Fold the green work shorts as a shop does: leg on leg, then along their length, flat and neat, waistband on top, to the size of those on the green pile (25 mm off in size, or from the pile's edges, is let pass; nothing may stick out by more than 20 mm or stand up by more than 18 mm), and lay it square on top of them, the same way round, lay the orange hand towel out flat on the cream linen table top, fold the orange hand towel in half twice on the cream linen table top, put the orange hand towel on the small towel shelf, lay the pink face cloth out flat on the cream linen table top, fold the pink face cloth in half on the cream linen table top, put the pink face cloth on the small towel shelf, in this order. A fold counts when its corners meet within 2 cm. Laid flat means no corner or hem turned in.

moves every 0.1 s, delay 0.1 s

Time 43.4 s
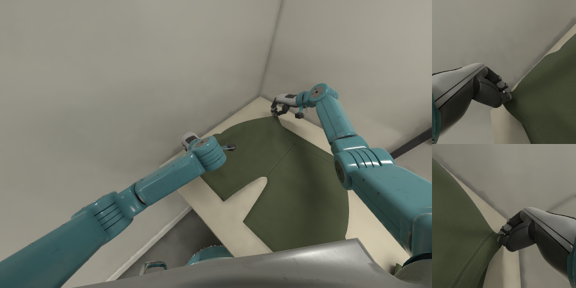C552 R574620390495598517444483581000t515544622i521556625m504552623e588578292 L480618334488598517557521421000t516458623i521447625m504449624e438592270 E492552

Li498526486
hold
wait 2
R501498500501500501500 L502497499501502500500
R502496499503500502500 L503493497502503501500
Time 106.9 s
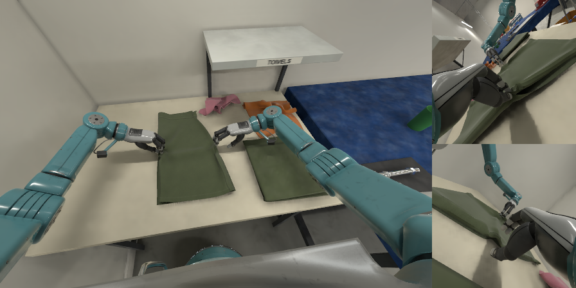C552 R510625349447585492416447488049t515514624i521579625m504580626e574583293 L444625340531595504406531486000t517458623i522446625m504450623e405581269 E492552

R498502500500500497500
R494502499501500494500
R489502498502500491500
R486503497502501489500
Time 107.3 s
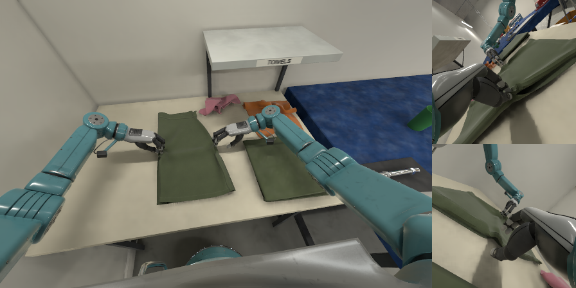C552 R509626349451587493414451487049t515514624i521579625m504580626e574583293 L444625340531595504406531486000t517458623i522446625m504450623e405581269 E492552

R484504498502501487500
R483505498502500485500
R481504498503500484500
R481504497503500484500
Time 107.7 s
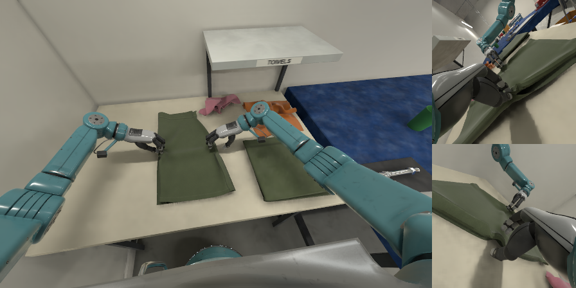C552 R503628348469595495406468487049t515514624i521579625m504580626e572582295 L444625340531595504406531486000t517458623i522446625m504450623e405581269 E492552

R483503498502500485500
R486504499502500487500e487490509
R491505499501500492500
R495505499
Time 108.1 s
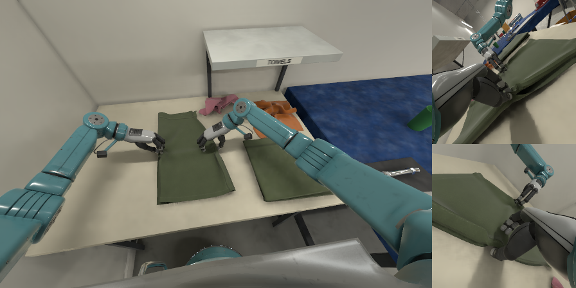C552 R497630347490600499401490486049t515514624i521579625m504580626e567578298 L444625340531595504406531486000t517458623i522446625m504450623e405581269 E492552

hold
R499501500
R500501500
hold
Rt500503500i500498500m500498500
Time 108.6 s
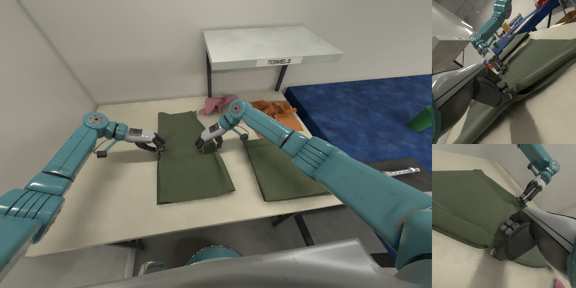C552 R495631347493600499401493486049t515514624i521579625m504579625e565578299 L444625340531595504406531486000t517458623i522446625m504450623e405581269 E492552

R499501500500500501500t500508499i500496500m500497499
R498502500t501516498i500490499m500495499
R498502500500500501500t501521496i500487498m500493498
Rt501513498i500491499
Rt500504500m500495500
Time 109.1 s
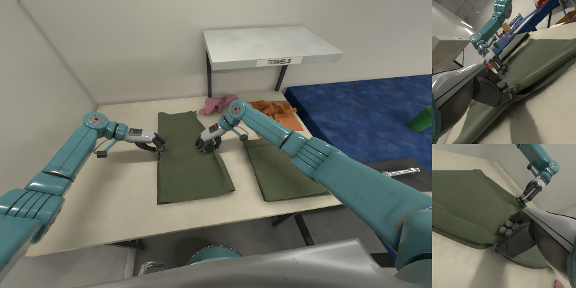C552 R495632347492600499401491486024t516531622i521568624m504573624e565578298 L444625340531595504406531486000t517458623i522446625m504450623e405581269 E492552

R501500499t500497501i500499500
Rt499496501i500500501m500498501
Rt499496501m500498501
hold
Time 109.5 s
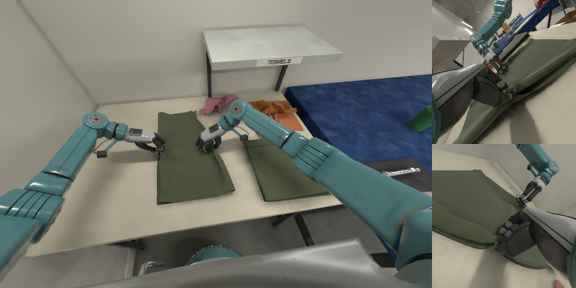C552 R495632347491600499401491486024t515529623i521567625m504570625e565578298 L444625340531595504406531486000t517458623i522446625m504450623e405581269 E492552

R500501500t500497501i500501500m500499500
R499501500t500495501i500504500m500501500
R498501500t500492501i500506500m500504500
Rt500492501i500507501
R500501500500500501500t500492501m500505501
Rt500492501i500504501
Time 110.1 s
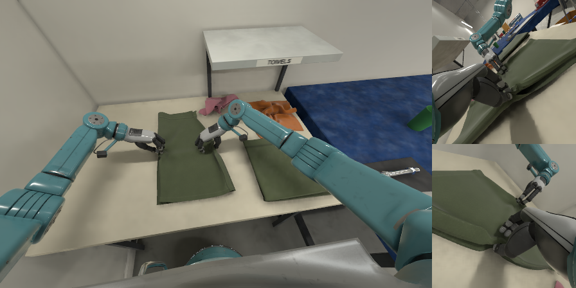C552 R494632347491600499401491486032t515525624i521572625m504572625e565578299 L444625340531595504406531486000t517458623i522446625m504450623e405581269 E492552

R500502500t500492501m500503500
Rt500497501i500498500m500499500
Rt500499500i500498499m500499499
R499503500t500504500i500495499m500498500
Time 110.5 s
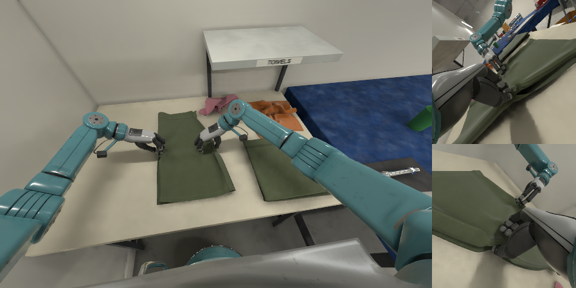C552 R494631347490600499401490486038t515521624i521575626m504575625e565578298 L444625340531595504406531486000t517458623i522446625m504450623e405581269 E492552

Rt500509498i500494498m500497499
Rt500513497i500492498m500496499
Rt500510498i500495499
R499501499t500504500i500498501m500498500
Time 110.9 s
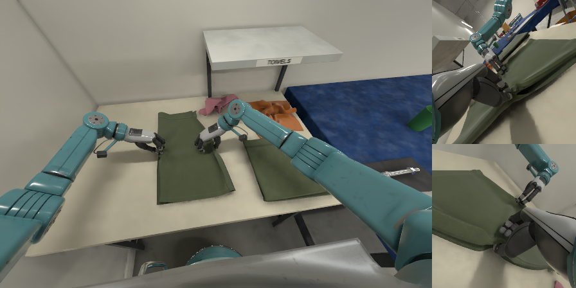C552 R494632347491600499401491486026t515528623i521568624m504572625e564578298 L444625340531595504406531486000t517458623i522446625m504450623e405581269 E492552

Rt500499501i500501501
Rt500498501
R499501500499500501500
R498501499t500498501
R497501499500500501500t500497501
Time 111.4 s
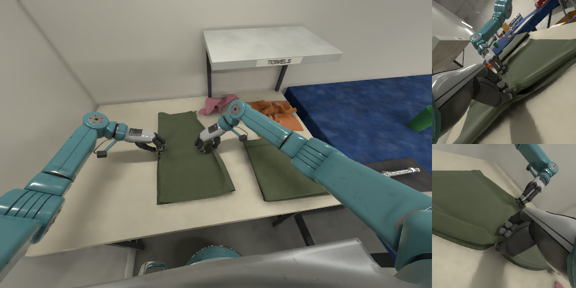C552 R494632347490599499401490486023t515530623i521567625m504570624e564578298 L444625340531595504406531486000t517458623i522446625m504450623e405581269 E492552

Ri500501501m500500501
R499502500500500501500
hold
Rm500499500
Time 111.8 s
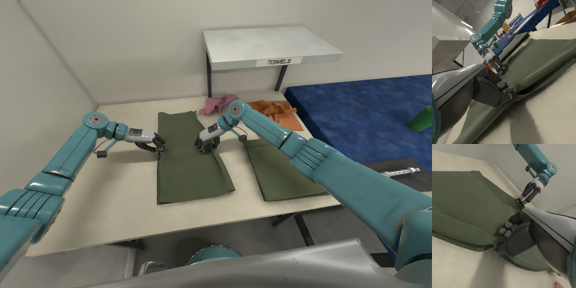C552 R493631347489599499402489486025t515528624i521568625m504570625e564579298 L444625340531595504406531486000t517458623i522446625m504450623e405581269 E492552

R499502499t500502500i500498500m500498500
R498502499500500501500t500506499i500495499m500497499
R497502499500500502500t501508498i500494498m500497499
Rt501507499i500496499
R498502500t500503500i500499500m500499500
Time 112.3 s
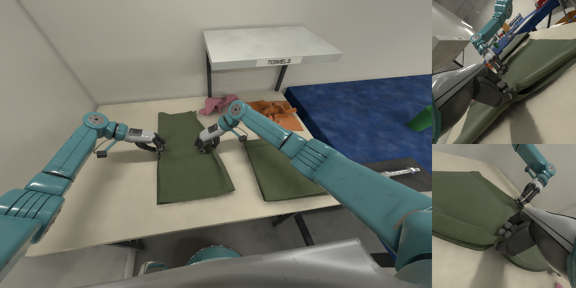C552 R493632346488599499402487486018t515532623i521563624m504567624e564579298 L444625340531595504406531486000t517458623i522446625m504450623e405581269 E492552

Rt500500501i500502500
Rt500499500i500502500
Rt500502499i500499500m500498500
R498502500499499502500t500507498i500496499m500497499
R497502499499500503500t501512497i500492498m500496499
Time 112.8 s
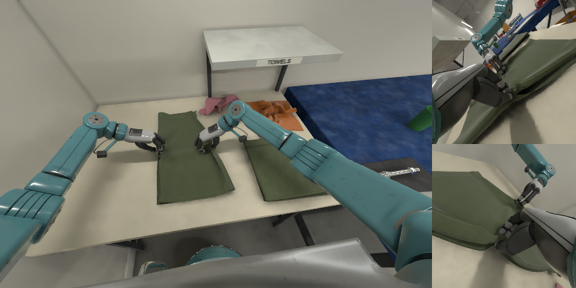C552 R493632347487599498402487486017t516532623i521564624m504566625e564579298 L444625340531595504406531486000t517458623i522446625m504450623e405581269 E492552

R497502499500500502500
Rt500507498i500496499
Rt500501500i500499500
Rt499498501i500501501m500500501
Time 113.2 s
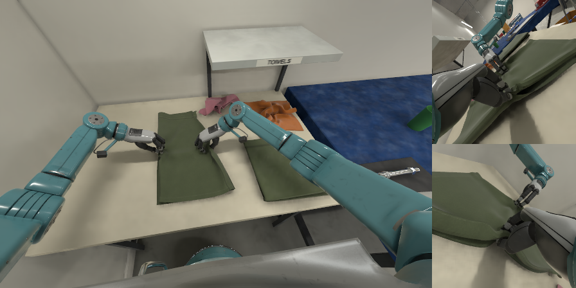C552 R492632346485599498402485486007t516538623i521559624m504563625e564580298 L444625340531595504406531486000t517458623i522446625m504450623e405581269 E492552

Rt499496502i500502501
Rt499495502i500502501
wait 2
Ri500501501
Rt500499500i500500501m500499500
R498501500499500503500t501511496i500492498m500496499
R498501500499500505500t503524490i499484494m500491497
R498501500500500504500t504533483i499479489m500488495
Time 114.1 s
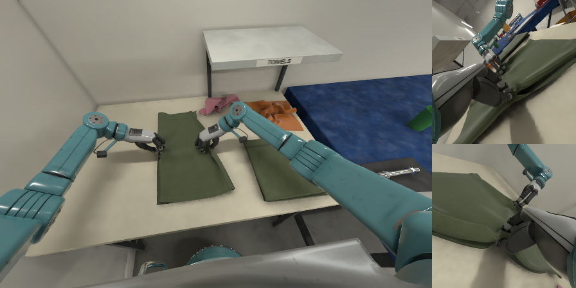C552 R492632346482598497403482486004t516539622i521557624m504561624e564580297 L444625340531595504406531486000t517458623i522446625m504450623e405581269 E492552

Ri499479490
Rm501490496
Rt505530484i501478490
Rm501490496
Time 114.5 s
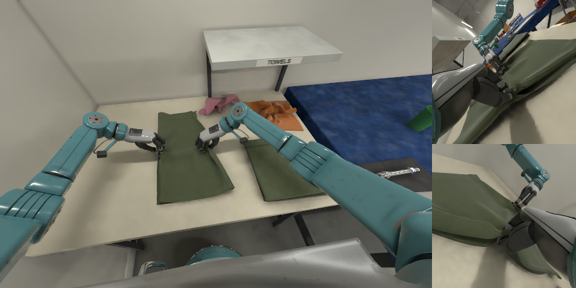C552 R491632346480598497403480486001t515542622i518558624m504558623e564580297 L444625340531595504406531486000t517458623i522446625m504450623e405581269 E492552

Rt505531483i501477489
Ri498476489m500489495
Rt504532483
hold
Rt504533482i498476488m501488495
hold
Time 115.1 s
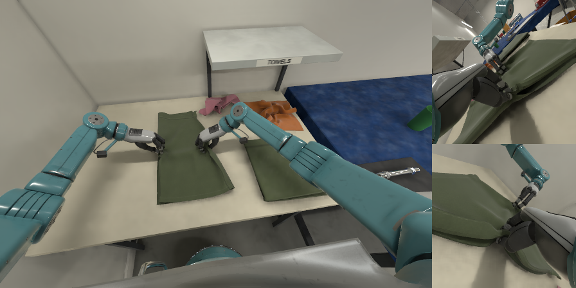C552 R491632346480598497403479486001t516541623i521557625m504557624e564580297 L444625340531595504406531486000t517458623i522446625m504450623e405581269 E492552

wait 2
R500500500499500501500 L500499500
R501497500499500503500 L499498500500500499500
R502494500499500504500 L499497500500500498500
R503490500500500505500m500488494 L499496500501500497500
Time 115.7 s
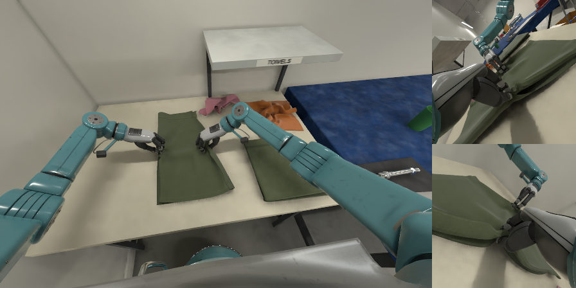C552 R492631346477597496404477486001t516541623i521557625m505557625e564581297 L444624340532595504406532486000t517458623i522446625m504450623e405581268 E492552

R504488501500500506500i498475488 L500495500501500496500
R505487501499500507500 L499495499501500496500
R505487501498500507500 L499495500500500496500
R505487500499500507500t504534481 L499495500500500497500
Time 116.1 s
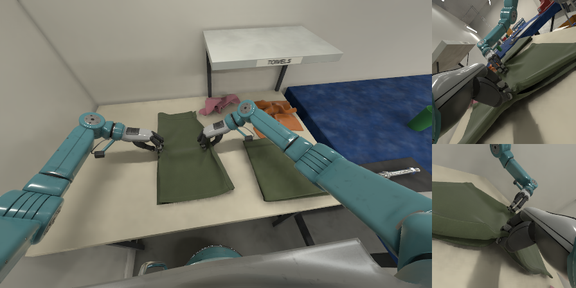C552 R493626347468595496406468487001t516541623i521556625m505557624e567581296 L444622340537593506408537486000t517458623i522446625m504450623e405581268 E492552

R504488501499500506500 L500495500501500497500m501509495
R504490501499500505500 L499495500501500497500
R503492501499500505500i499475487m500487494 L499496500
R502494500 L500497500500500498500
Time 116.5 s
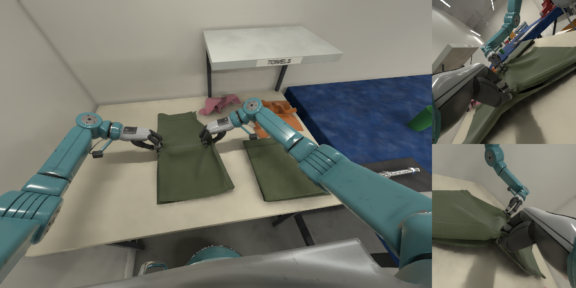C552 R494621347460592494409460487000t516541623i521557625m504557625e570582295 L444620340541591506410541487000t517458623i522446625m503451623e405581268 E492552

R501497500500500502500 Lm502507496
R500499500500500501500i499474487
hold
hold
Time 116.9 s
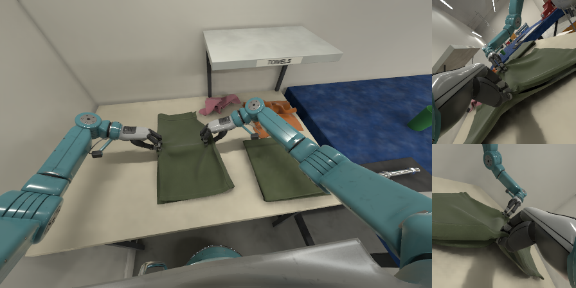C552 R495620347458591494410458487000t516541623i521556625m503557625e570582295 L444620340542591506410543487000t517458623i522446625m504451623e405581268 E492552

hold
R500499500t505535481
R500495500 L500496500
R501491500 L500492500
R501487500501500501500 L499486500501500499500
R500483500501500502500m502486493 L499482500502500498500
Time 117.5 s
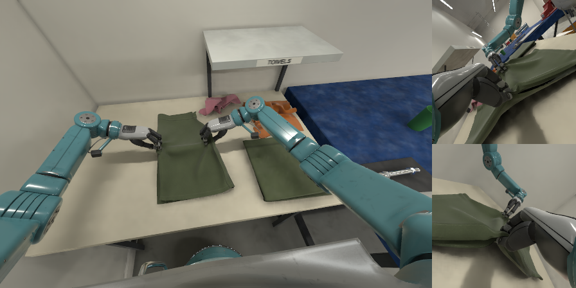C552 R495618347458591494410458487000t516542623i521557625m503557625e571582295 L444618340542591506410542487000t517458623i522446625m504451623e404581268 E492552

R500479500501500502500t505535480 L500479500502500498500
R501477500501500503500 L500477499501500498500
R501476500e508493504 L500476499501500498500
R501476501500500502500 L499476500502500498500
